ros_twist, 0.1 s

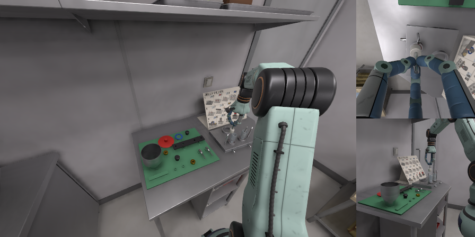R 357 -386 224, 0 1 -100, 82 -57 0, 4, tips 0 -9 145, 9 5 146, -9 5 146. Base. Camera 48 167 665, 70 -39 -60, -49 -87 0

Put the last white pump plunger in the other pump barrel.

twist: {linear: {x: -0.003, y: -0.134, z: -0.005}, angular: {x: 0.01, y: 0.01, z: -0.18}}
gripper: {position: 0.000}
thumb: {thumb_x: 0.000, thumb_y: 0.000, thumb_z: 0.000}
index: {index_x: 0.000, index_y: 0.000, index_z: 0.000}
middle: {middle_x: 0.000, middle_y: 0.000, middle_z: 0.000}
cmd_vel: {linear: {x: 0.000, y: 0.000}, angular: {z: 0.00}}
